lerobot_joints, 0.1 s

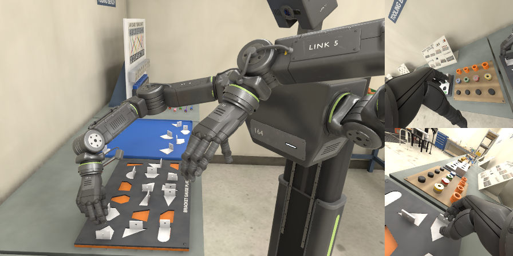R joints 75 44 -90 73 115 -52 -35, 572 -175 65, -21 12 -97, 56 83 -2, 20, tips 13 23 105, 19 56 106, 5 56 106, -8 34 55, -18 33 50. L joints 142 40 -121 125 87 -66 83, 460 118 324, 0 0 -100, -100 0 0, 81, tips 13 10 103, 18 -89 104, 3 -90 105, -11 -90 102, -24 -88 86. Torso joints 761. Base. Camera 756 485 571, -54 -77 -35, -82 56 4
{"right_j1.pos": 74.7, "right_j2.pos": 43.8, "right_j3.pos": -89.8, "right_j4.pos": 73.3, "right_j5.pos": 114.9, "right_j6.pos": -52.2, "right_j7.pos": -35.1, "right_grip.pos": 25, "right_thumb_x.pos": 12.7, "right_thumb_y.pos": 23.3, "right_thumb_z.pos": 104.8, "right_index_x.pos": 19.4, "right_index_y.pos": 55.9, "right_index_z.pos": 105.6, "right_middle_x.pos": 5.1, "right_middle_y.pos": 55.9, "right_middle_z.pos": 105.8, "right_ring_x.pos": -8.2, "right_ring_y.pos": 34.3, "right_ring_z.pos": 55.2, "right_little_x.pos": -17.8, "right_little_y.pos": 33.1, "right_little_z.pos": 49.6, "left_j1.pos": 141.7, "left_j2.pos": 40.4, "left_j3.pos": -120.7, "left_j4.pos": 125.2, "left_j5.pos": 87.1, "left_j6.pos": -66.5, "left_j7.pos": 82.6, "left_grip.pos": 100, "left_thumb_x.pos": 12.6, "left_thumb_y.pos": 10.3, "left_thumb_z.pos": 103.3, "left_index_x.pos": 17.7, "left_index_y.pos": -89.0, "left_index_z.pos": 104.3, "left_middle_x.pos": 3.3, "left_middle_y.pos": -89.5, "left_middle_z.pos": 105.2, "left_ring_x.pos": -10.5, "left_ring_y.pos": -90.1, "left_ring_z.pos": 102.1, "left_little_x.pos": -23.7, "left_little_y.pos": -87.9, "left_little_z.pos": 85.7, "t1.pos": 760.7, "forward.pos": 0.0, "left.pos": 0.0, "turn_left.pos": 0.0}

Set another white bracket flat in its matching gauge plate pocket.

{"right_j1.pos": 75.6, "right_j2.pos": 58.6, "right_j3.pos": -92.5, "right_j4.pos": 88.2, "right_j5.pos": 110.5, "right_j6.pos": -44.7, "right_j7.pos": -24.5, "right_grip.pos": 25, "right_thumb_x.pos": 12.7, "right_thumb_y.pos": 23.2, "right_thumb_z.pos": 104.9, "right_index_x.pos": 19.2, "right_index_y.pos": 55.4, "right_index_z.pos": 105.6, "right_middle_x.pos": 5.0, "right_middle_y.pos": 55.9, "right_middle_z.pos": 105.8, "right_ring_x.pos": -8.2, "right_ring_y.pos": 34.3, "right_ring_z.pos": 55.3, "right_little_x.pos": -17.4, "right_little_y.pos": 33.1, "right_little_z.pos": 49.8, "left_j1.pos": 141.8, "left_j2.pos": 40.4, "left_j3.pos": -120.7, "left_j4.pos": 125.1, "left_j5.pos": 87.2, "left_j6.pos": -66.5, "left_j7.pos": 82.5, "left_grip.pos": 100, "left_thumb_x.pos": 12.6, "left_thumb_y.pos": 10.3, "left_thumb_z.pos": 103.3, "left_index_x.pos": 17.7, "left_index_y.pos": -89.0, "left_index_z.pos": 104.3, "left_middle_x.pos": 3.3, "left_middle_y.pos": -89.5, "left_middle_z.pos": 105.2, "left_ring_x.pos": -10.5, "left_ring_y.pos": -90.1, "left_ring_z.pos": 102.1, "left_little_x.pos": -23.7, "left_little_y.pos": -87.9, "left_little_z.pos": 85.7, "t1.pos": 759.8, "forward.pos": 0.0, "left.pos": 0.1, "turn_left.pos": 0.0}
